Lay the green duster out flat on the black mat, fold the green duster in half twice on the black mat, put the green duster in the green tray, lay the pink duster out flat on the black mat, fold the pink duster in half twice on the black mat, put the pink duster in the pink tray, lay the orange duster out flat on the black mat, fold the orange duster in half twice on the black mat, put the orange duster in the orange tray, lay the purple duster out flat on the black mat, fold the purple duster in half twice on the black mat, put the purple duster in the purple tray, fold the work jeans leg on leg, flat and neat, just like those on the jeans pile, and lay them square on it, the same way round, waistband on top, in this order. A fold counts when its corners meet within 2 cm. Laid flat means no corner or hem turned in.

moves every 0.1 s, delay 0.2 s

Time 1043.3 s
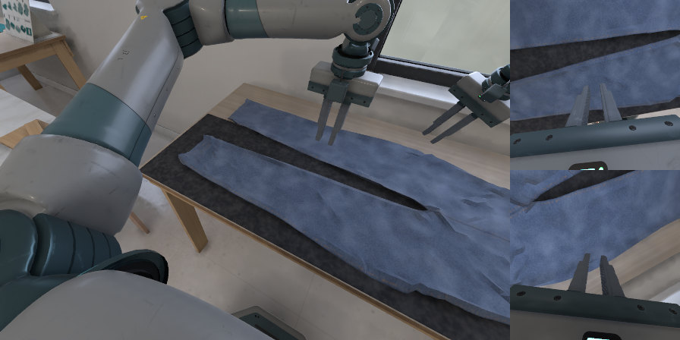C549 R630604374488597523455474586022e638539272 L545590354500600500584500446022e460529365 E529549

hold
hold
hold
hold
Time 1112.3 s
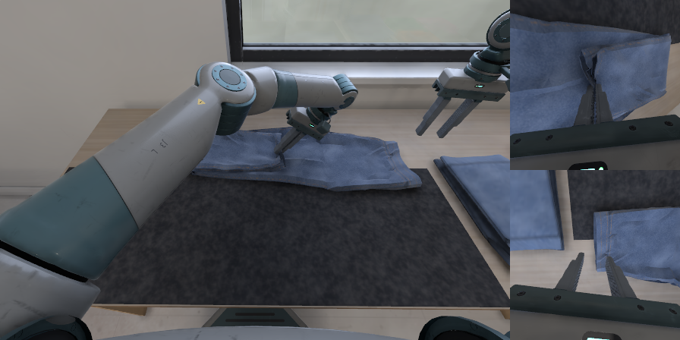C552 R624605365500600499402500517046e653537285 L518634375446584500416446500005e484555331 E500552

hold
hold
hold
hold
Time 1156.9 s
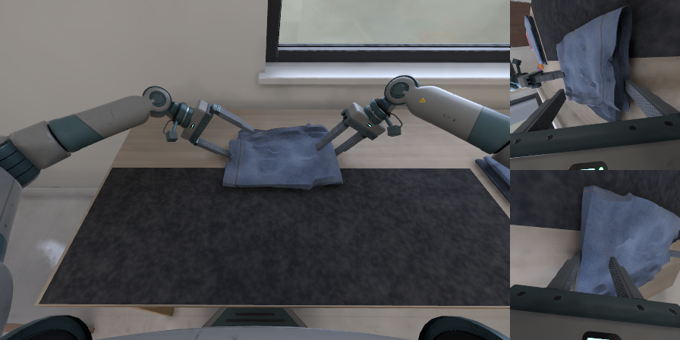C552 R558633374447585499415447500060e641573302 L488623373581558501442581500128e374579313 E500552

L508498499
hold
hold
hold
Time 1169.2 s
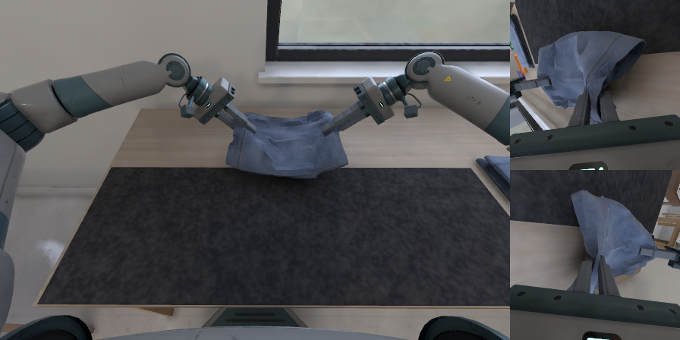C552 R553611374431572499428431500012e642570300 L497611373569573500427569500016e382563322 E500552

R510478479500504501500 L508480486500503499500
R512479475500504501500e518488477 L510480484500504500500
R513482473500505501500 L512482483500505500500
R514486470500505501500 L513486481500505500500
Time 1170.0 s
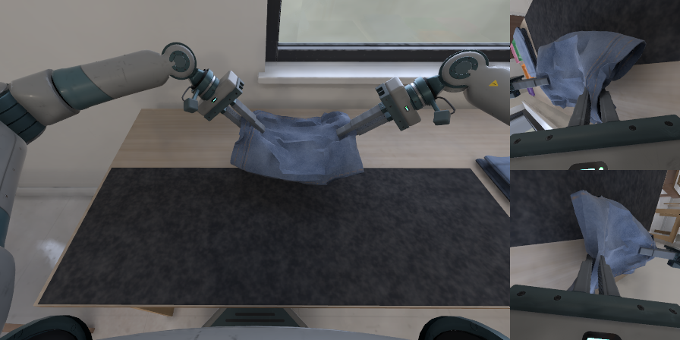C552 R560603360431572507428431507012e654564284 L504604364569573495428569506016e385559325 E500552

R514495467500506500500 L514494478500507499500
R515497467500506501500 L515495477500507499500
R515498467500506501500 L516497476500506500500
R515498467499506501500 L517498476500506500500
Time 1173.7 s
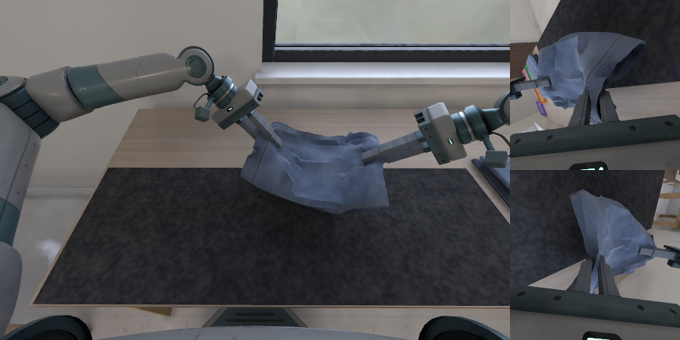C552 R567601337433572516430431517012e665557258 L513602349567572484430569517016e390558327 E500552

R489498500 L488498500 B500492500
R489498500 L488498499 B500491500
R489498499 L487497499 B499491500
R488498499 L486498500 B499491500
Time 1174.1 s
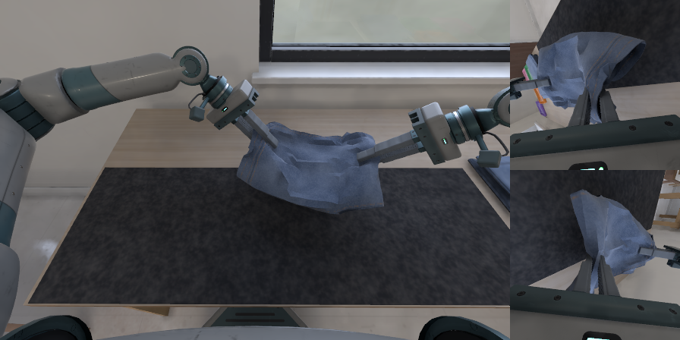C552 R564601337433572515430431517012e665558260 L510602349567572484430569517016e387559326 E500552

R486497499 L486498499 B500491500
R485498499 L485498500 B500490500
R485498500 L484499500 B499489500
R485498499 L484498500 B499489500
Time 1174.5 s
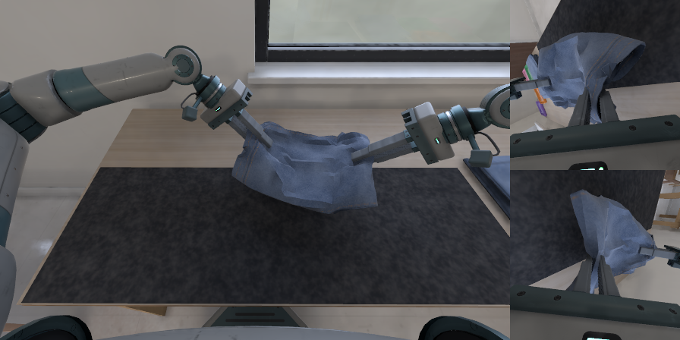C552 R561601338433572516430431517012e664559264 L506602349567572484430569517016e384559324 E500552

R485498499 L484497499 B500488500
R483498499 L482498499 B500488500
R483498500 L482499500 B499487500
R482498500e495501516 L482498500 B499487500
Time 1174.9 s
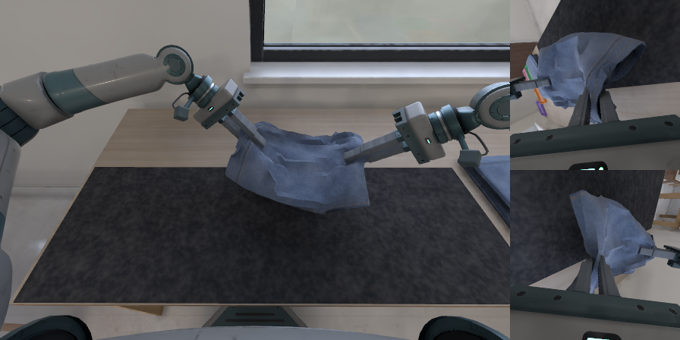C552 R556601338433572516430431517012e663560267 L502602350567572484430569517016e381560322 E500552

R482497499 L481497499e488499492 B500487500
R482498500 L480498499 B500487500
R481498500 L480498500 B499486500
R480498500 L479498500 B499485500
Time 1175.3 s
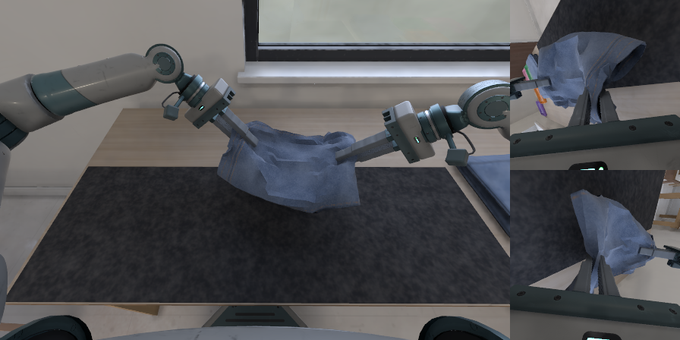C552 R551600338433572516430431517012e661560272 L496601350567572484430569517016e377559319 E500552

R481497499 L480497499 B499485500
R480498499 L480498500 B499485500
R479498500 L478498500 B499485499
R478498500 L478499500 B500485499
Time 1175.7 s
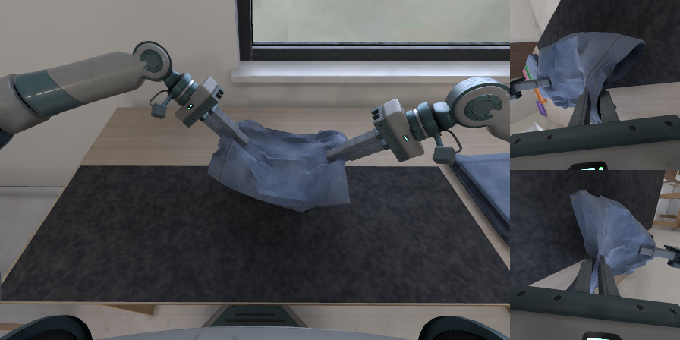C552 R545600338433572515430431517012e659561277 L490601350567572484430569517016e373559316 E500552

R479498500 L477499500 B500484500
R478498500 L477499500 B499484500
R478498499 L477498500 B499484500
R478497499 L477497499e488498489 B499483500
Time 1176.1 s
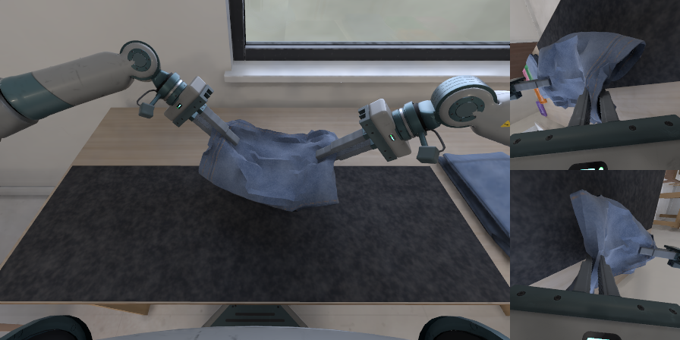C552 R538600338433572515430431517012e656563283 L484601350567572484430569517016e369559312 E500552

R478498499 L476498500 B499483500
R478498500 L477498500 B499483500
R477498500 L477498500 B500483500
R476498500 L476498500 B500483500
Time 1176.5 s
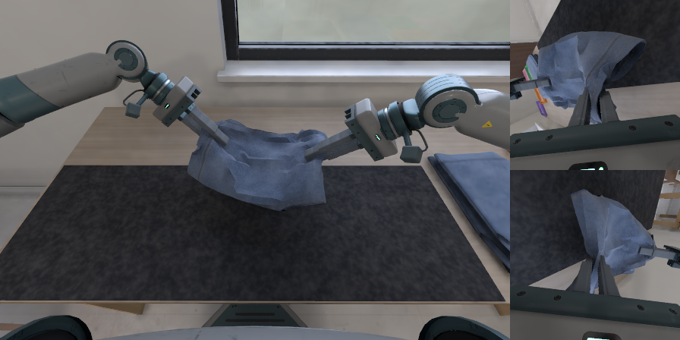C552 R531600339433572515430431517012e652564290 L476601350567572484430569517016e365559308 E500552

R477498500 L476498501 B499483500
R477498499 L476498500 B499482500
R477498499 L476497499 B499482500
R477498499e484501521 L476498499 B499482500
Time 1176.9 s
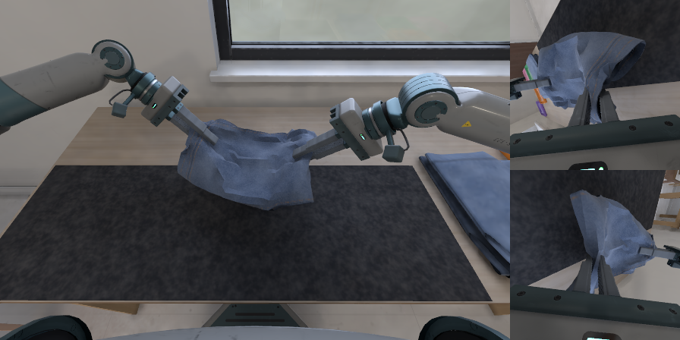C552 R524600339433572515430431517012e648565296 L469601351567572484430569517016e362559304 E500552

R476499500 L476499500 B499482500
R476498500 L475499500 B500482500
R477498500 L475498500 B500483500
R477498500 L475498500 B499483500
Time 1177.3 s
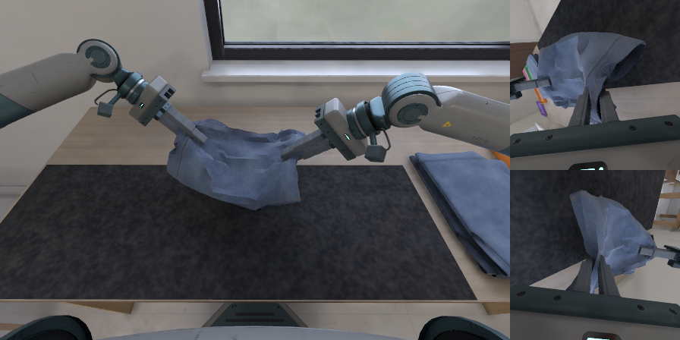C552 R516600339433572515430431517012e642566303 L462601351567572484430569517016e358559300 E500552

R476498500 L475498500 B499482500
R477498499 L476498499e493497491 B499482500
R477498500 L477498500 B499482499
R477498500 L477498501 B499482499
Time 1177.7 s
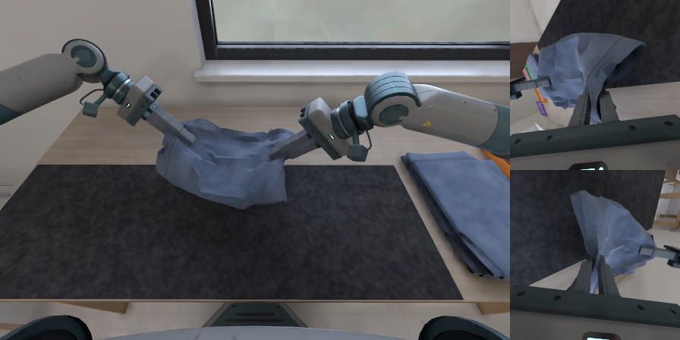C552 R509600340433572515430431517012e636567310 L454601351567572484430569517016e355559296 E500552

R477498500 L476498500 B499483500
R477498500 L476498500 B499483500
R477498499 L476498500 B499483500
R478498499 L477497500 B500483500
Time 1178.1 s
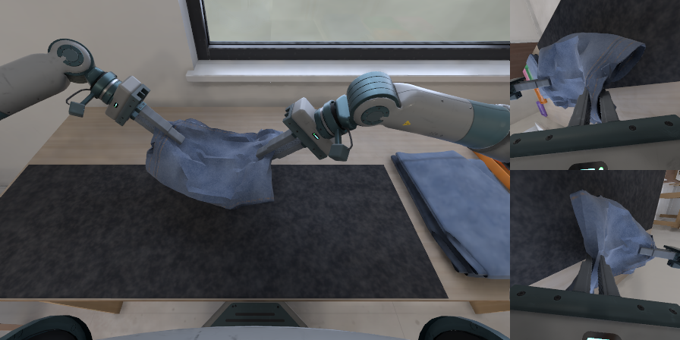C552 R501601340433572515430431517012e629569315 L447601351567572484430569517016e353559293 E500552

R479498499 L478497500 B500483500
R479498500e480500515 L478498500 B499483500
R479498500 L478498500 B499483500
R479497499 L478497499 B499484500
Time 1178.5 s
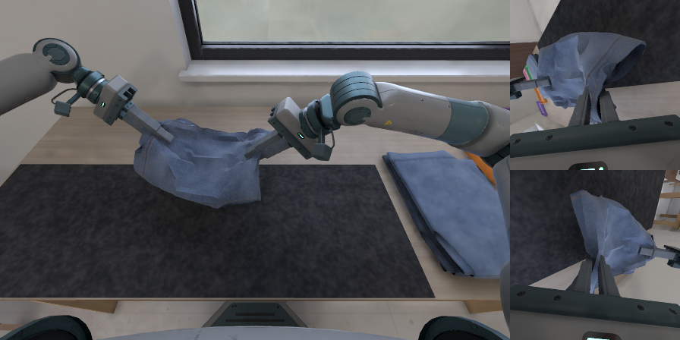C552 R494601340433572515430431517012e623569320 L439601352567572484430569517016e351559289 E500552

R480498500 L478498500e496497494 B499484500
R479498500 L478498500 B499484500
R480498500 L480498500 B500484500
R481498500 L481497500 B500485500
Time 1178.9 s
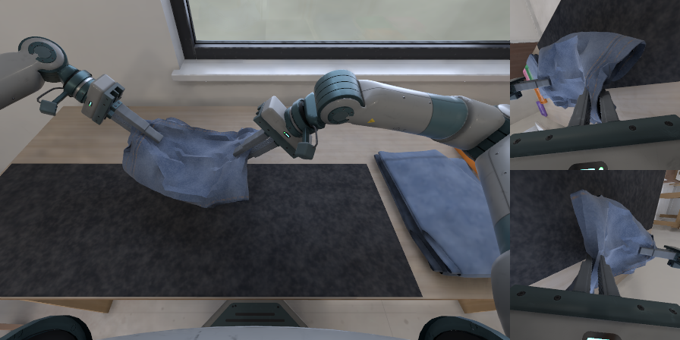C552 R487600340433572515430431517012e616569325 L432601352567572484430569517016e349558287 E500552

R481498500 L480498500 B499485500
R482498499 L480498500 B499485500
R482498498 L481498499 B499486500
R483498499 L482498499 B500486500
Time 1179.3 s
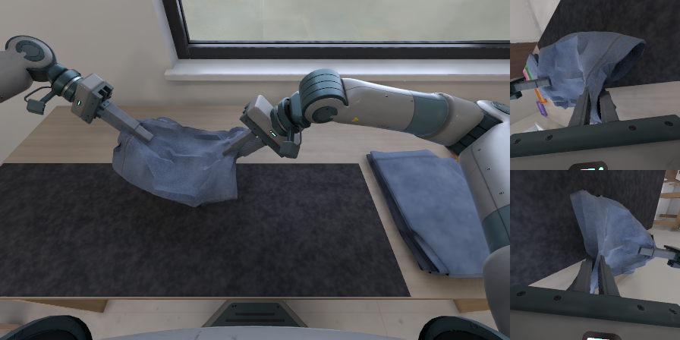C552 R480600341433572515430431517012e610569328 L426601352567572484430569517016e348557284 E500552

R482498500 L482498500 B500487500
R484498500 L482498500 B500487500
R484498499 L483497500 B499487499
R485498499 L484497499 B499487500
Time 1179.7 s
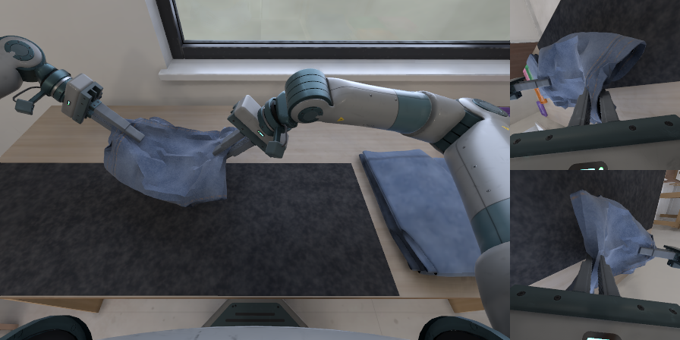C552 R474600341433572515430431517012e603570331 L420601352567572484430569517016e347557283 E500552

R486498499 L485497499 B499488500
R486498500 L485498499 B500489500
R486498500 L485498500 B500489500
R486498499 L486498500 B499489500
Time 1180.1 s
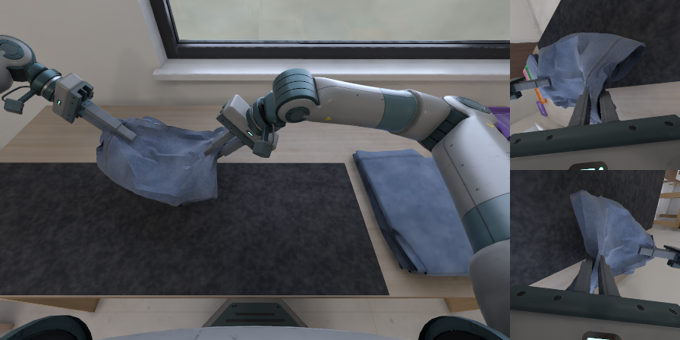C552 R469600341433572516430431517012e598570333 L415601353567572484430569517016e346557282 E500552

R488498499 L487497500 B499490500
R488497498 L488497499 B500491500
R489498499 L487498499e500497500 B500491500
R489498500 L488499500 B499491500
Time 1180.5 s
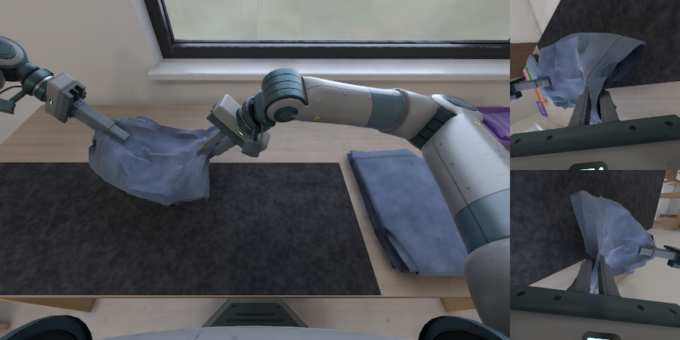C552 R464600341433572515430431517012e593570335 L410601353567572484430569517016e346557281 E500552

R490498499 L489498499 B499492500
R491497498 L490497499 B500492500
R492498499 L490497499 B500493500
R492498500 L492497500 B500493500
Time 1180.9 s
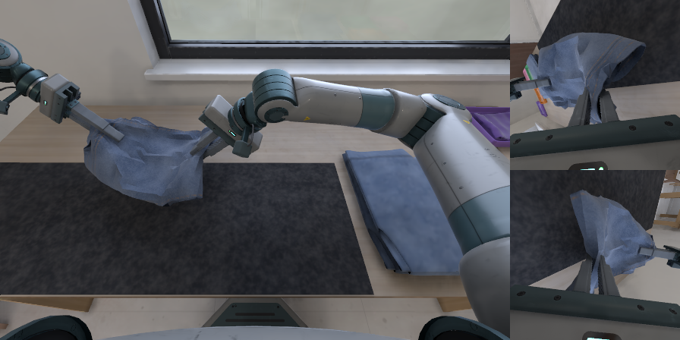C552 R461600341433572516430431517012e590571336 L406601353567572484430569517016e345557280 E500552

R493498500 L493497499 B500494500
R494498499 L493497499 B500495500
R495498499 L493497499 B500495500
R495498499 L494498499 B500495500
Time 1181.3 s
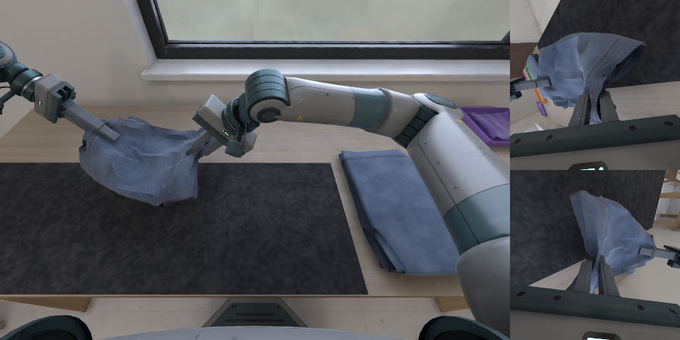C552 R458600341433572515430431517012e587571336 L404601353567572484430569517016e345557280 E500552

R496498499 L496498499 B499496500
R497498499 L497498499 B499497500
R497497498 L496497499 B500498500
L497497499 B500498500
